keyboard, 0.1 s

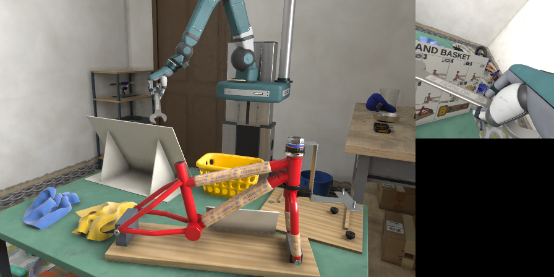R -219 163 1297, -6 100 -7, -96 -7 -26, 0, tips 17 38 124, 17 54 125, 6 46 63. Base. Camera 1234, 0 26 97, 100 -2 0

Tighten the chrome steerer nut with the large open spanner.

> d14 r4 s28 k2 q3 l1
